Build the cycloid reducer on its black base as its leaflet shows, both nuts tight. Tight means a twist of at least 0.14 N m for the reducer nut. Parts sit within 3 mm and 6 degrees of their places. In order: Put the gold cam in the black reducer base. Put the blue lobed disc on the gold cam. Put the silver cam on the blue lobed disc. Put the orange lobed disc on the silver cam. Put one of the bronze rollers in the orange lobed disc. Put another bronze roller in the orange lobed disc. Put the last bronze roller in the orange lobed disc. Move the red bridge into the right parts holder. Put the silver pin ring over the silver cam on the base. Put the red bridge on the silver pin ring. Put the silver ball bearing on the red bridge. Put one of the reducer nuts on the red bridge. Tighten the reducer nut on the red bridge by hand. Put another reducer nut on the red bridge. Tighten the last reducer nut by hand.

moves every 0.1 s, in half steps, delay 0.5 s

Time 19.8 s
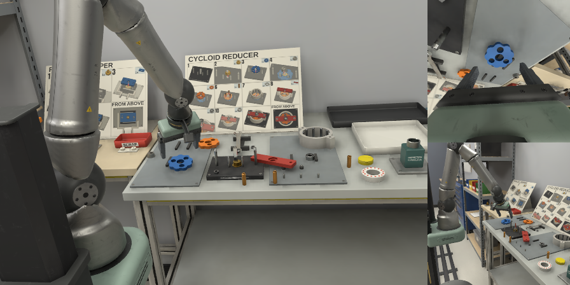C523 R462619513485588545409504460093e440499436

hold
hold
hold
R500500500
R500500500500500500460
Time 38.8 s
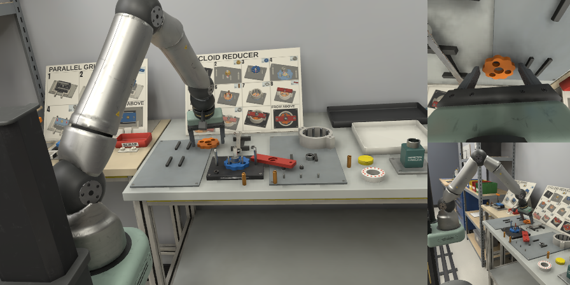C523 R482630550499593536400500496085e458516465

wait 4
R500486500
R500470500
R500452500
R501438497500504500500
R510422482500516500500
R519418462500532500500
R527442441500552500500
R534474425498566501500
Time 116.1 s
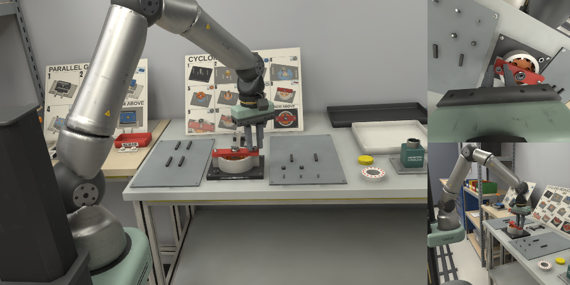C523 R518617502500600500410500457020e462510449

R500500500500440500500
R500500500500468500500
hold
hold
R500500500500502500480
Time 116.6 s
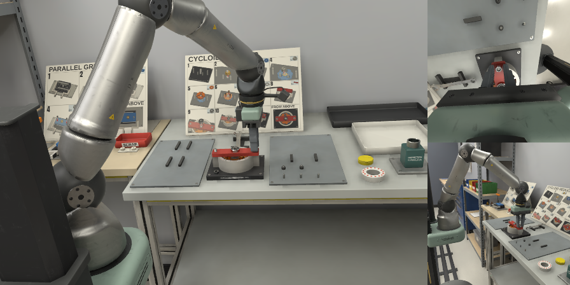C523 R518617502500600500491500400020e466511444

hold
hold
R500500500
hold
hold
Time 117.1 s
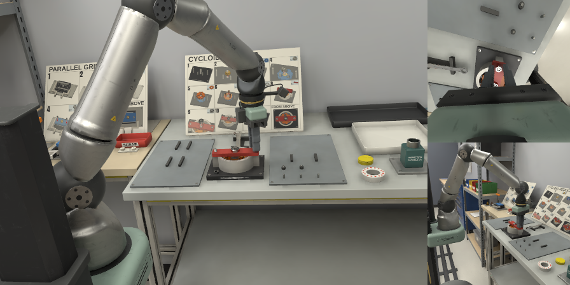C523 R518617501500600500520500402020e468511442

R500500500500546500500
R500500500500592500500
R500500500500606500500
R500500500500608500500
R500500500500608500500
R500500500500608500500
R500500500500608500500
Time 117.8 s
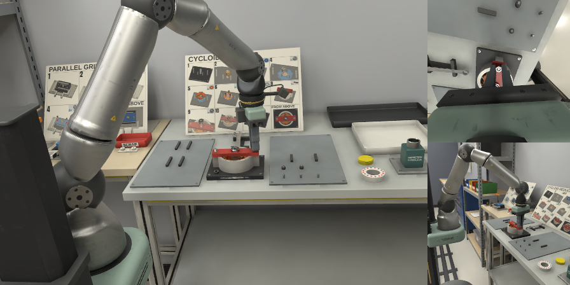C523 R518617502500600500505500400012e467511443

R500500500500610500500
R500500500500610500500
R500500500500608500500
R500500500500608500500
R500500500500608500500
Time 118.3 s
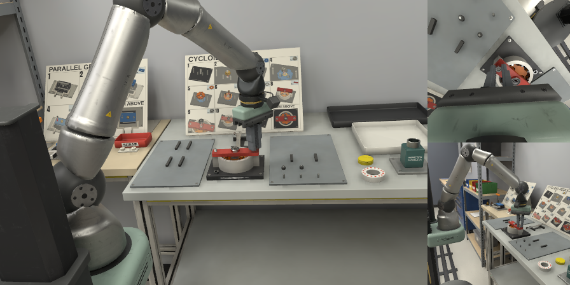C523 R518617502500600500423500437012e462510448

R500500500500608500500
R500500500500608500500e491502515
R500500500500608500500
R500500500500608500500
R500500500500608500500
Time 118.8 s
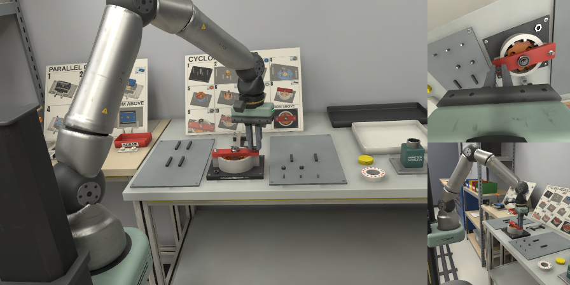C523 R518617502500600500411500545012e457510454

R500500500500608500500
R500500500500608500500
R500500500500608500500
R500500500500608500500
R500500500500608500500
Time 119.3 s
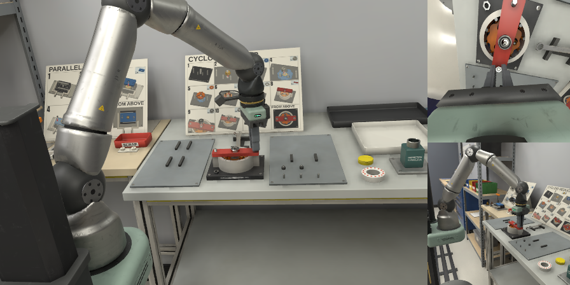C523 R518617502500600500484500599012e454511459

R500500500500610500500
R500500500500606500500
R500500500499584498500
R500500500499560498500
R500500500502532499500
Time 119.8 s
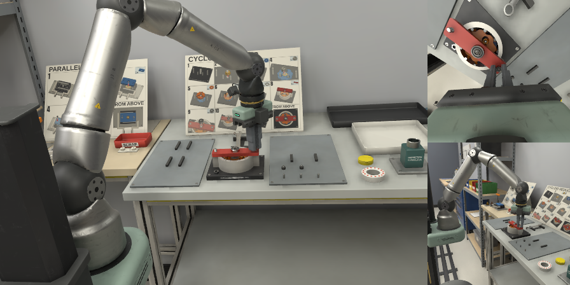C523 R518617502500600500577500563012e449513465

R500500500500510500510
R500500500500502500508
hold
hold
R500500500500492500500
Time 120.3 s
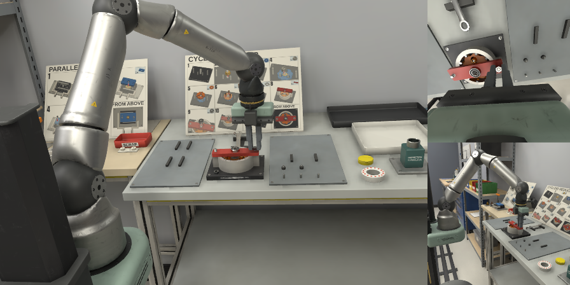C523 R518617502500600500596500472012e444515471

R500500500500452500500
R500500500500412500500
R500500500500396500500
R500500500500392500500
R500500500500392500500
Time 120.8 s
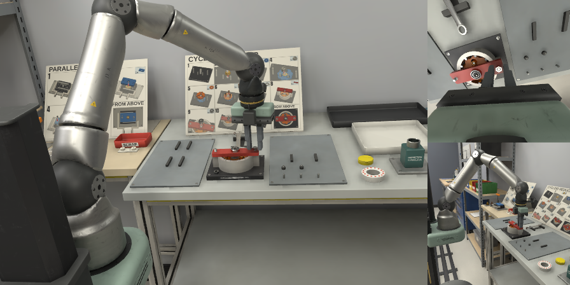C523 R518617502500600500595500468020e444515471

R500500500500392500500
R500500500500390500500
R500498500500392500500
R500498500500392500500
R500500500500392500500
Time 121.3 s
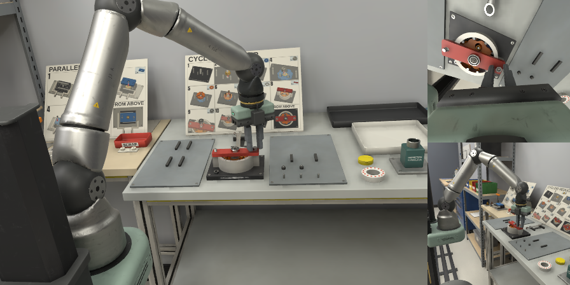C523 R518617502500600500594500533020e448513466

R500502500500392500500
R500500500500392500500
R500500500500392500500
R500500500500390500500
R500500500499392498500
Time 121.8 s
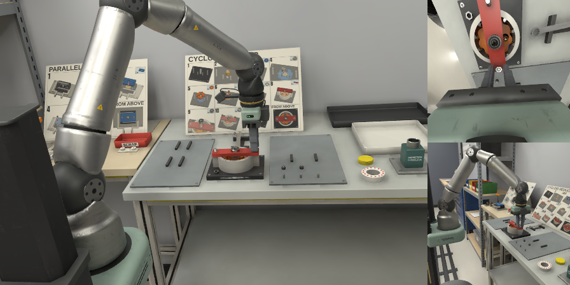C523 R517617502500600500508500600020e453511459

R500500500499392498500
R500500500498392501500
R500500500498392501500
R500500500500392500500
R500500500500392500500
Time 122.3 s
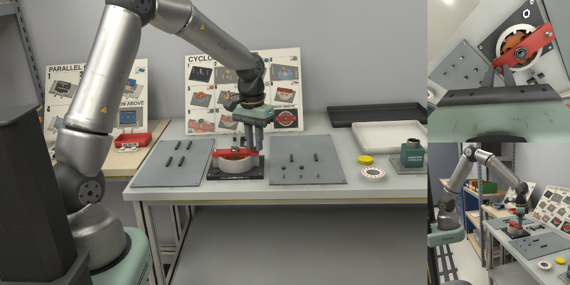C523 R518617502500600500417500556020e458510454

R500500500500392500500
R500500500500392500500
R499500498500392500500
R500500500500396500500
R500500500500414500500
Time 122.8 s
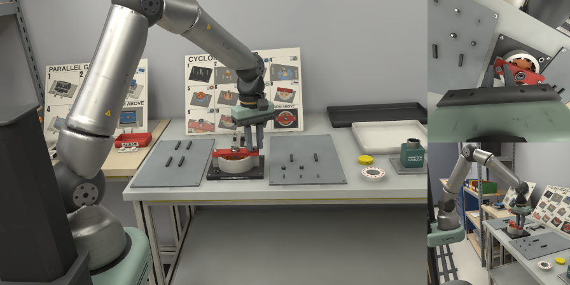C523 R518617502500600500406500467020e462510449

R500500500500438500500
R500500500500468500500
hold
hold
R500502500500500500480
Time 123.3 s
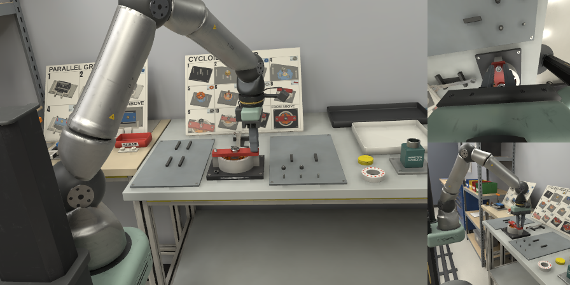C523 R517617502500600500490500400020e466511444

hold
R500500500
hold
hold
hold
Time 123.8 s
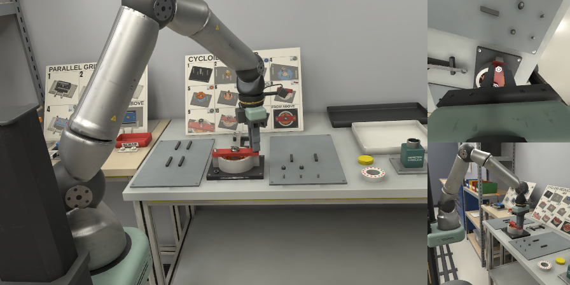C523 R518617502500600500520500402020e468511442

R500500500500548500500
R500500500500594500500
R500500500500606500500
R500500500500608500500
R500500500500608500500
R500500500500608500500
R500500500500608500500
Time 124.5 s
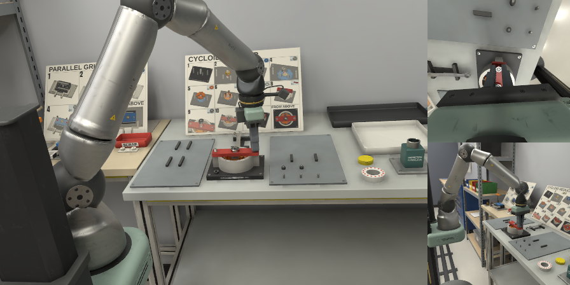C523 R518617502500600500505500400012e467511443

R500500500500608500500
R500500500500608500500
R500500500500608500500
R500500500500608500500
R500500500500608500500
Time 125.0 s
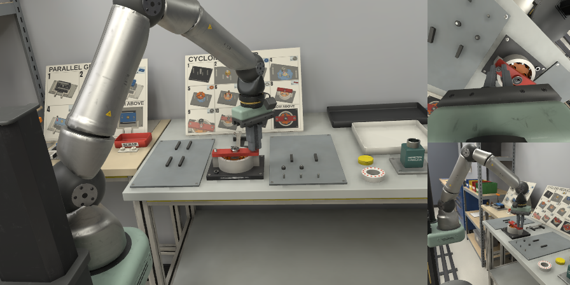C523 R518617502500600500411500454012e462510449

R500500500500608500500
R500500500500610500500
R500500500500608500500
R500500500500608500500
R500500500500608500500
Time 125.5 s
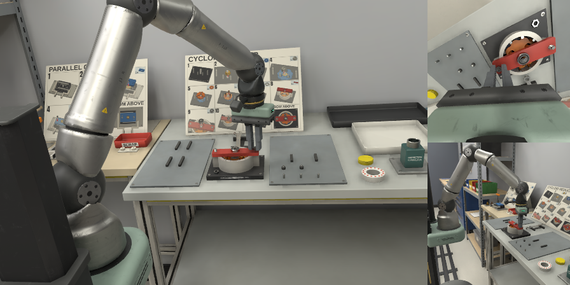C523 R518617502500600500416500554012e458510454

R500500500500608500500e486504516
R500500500500608500500
R500500500500608500500
R500500500500608500500
R500500500499610498500
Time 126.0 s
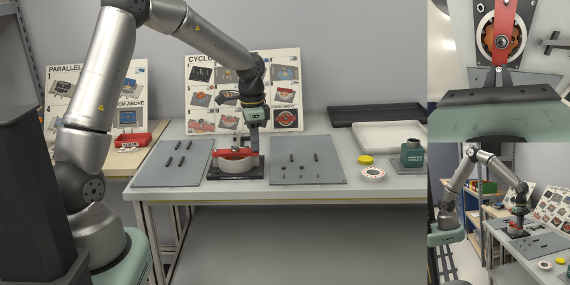C523 R518617502500600500505500600012e453511459

R500500500499608498500
R500500500500604500500
R500500500500586500500
R500500500500560500500
R500500500500532500500
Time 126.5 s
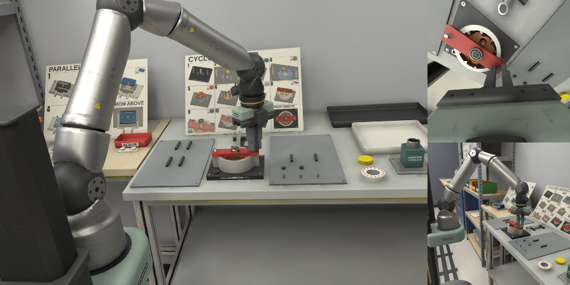C523 R518617502500600500589500546012e449513465

R500500500500510500510
R500500500500500500508
R500500500500492500500
R500500500500454500500
R500500500500412500500
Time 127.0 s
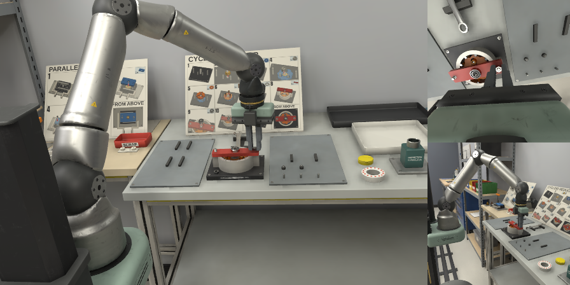C523 R518617502500600500595500469012e444515471

R500500500500394500500
R500500500500392500500
R500500500500390500500
R500500500500390500500
R500500500500392500500
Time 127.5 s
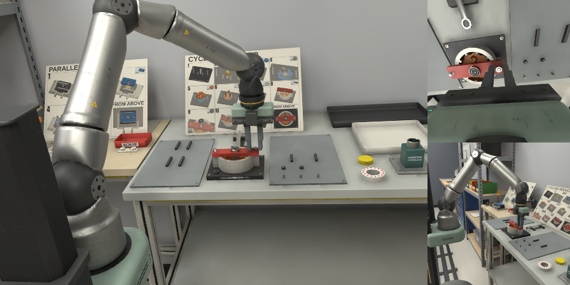C523 R518618502500600500600500492020e445515470

R500500500500392500500
R500500500500392500500
R500500500500392500500
R500500500500392500500
R500500500500392500500
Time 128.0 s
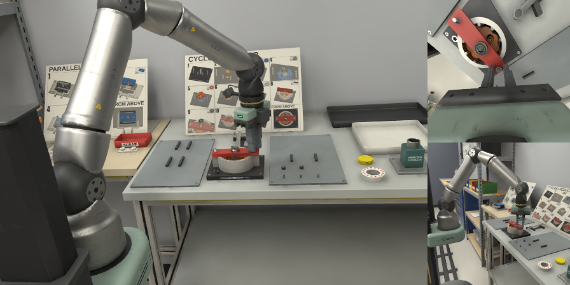C523 R518618502500600500557500582020e450512463

R500500500500392500500
R500498500500392500500
R500500500498392501500
R500500500498392501500
R500500500500392500500
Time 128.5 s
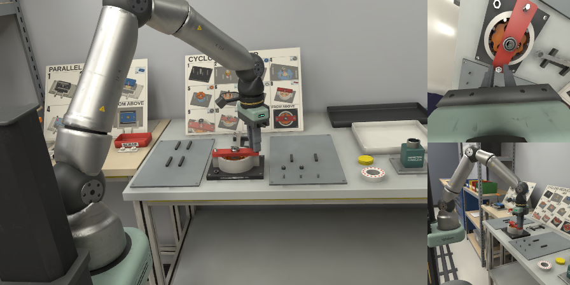C523 R518618502500600500457500590020e455511457

R499500498500392500500
R500500500500392500500
R500500500500392500500
R500500500500392500500
R500502500500392500500
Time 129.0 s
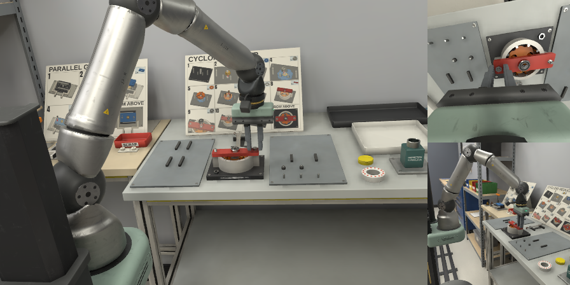C523 R518618502500600500402500518020e459511452

R500500500500392500500
R500500500500396500500
R500500500500414500500
R500500500500438500500
R500500500500468500500
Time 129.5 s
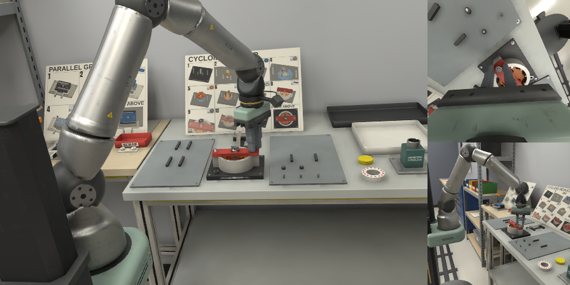C523 R517617502500600500443500418020e464511447

hold
hold
R500500500500500500480
hold
hold
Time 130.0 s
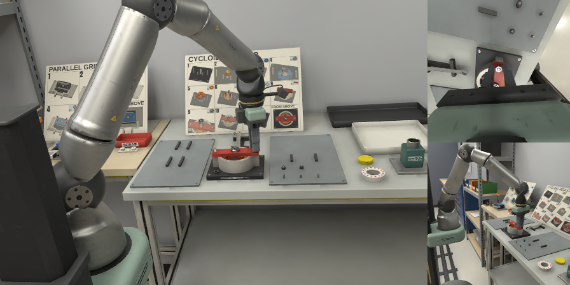C523 R518617502500600500516500401020e468511443

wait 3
R500500500500548500500
R500500500500594500500
R500500500500608500500
R500500500500608500500
R500500500500608500500
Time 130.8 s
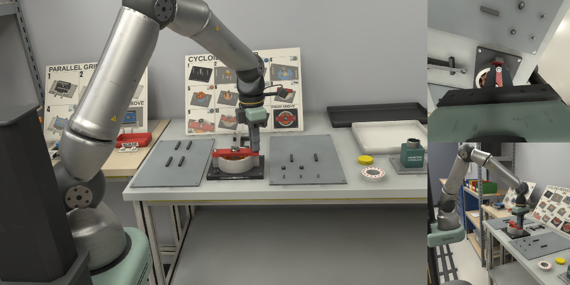C523 R518617502500600500520500402012e468511443

R500500500500608500500
R500500500500608500500
R500500500500608500500
R500500500500608500500
R500500500500608500500
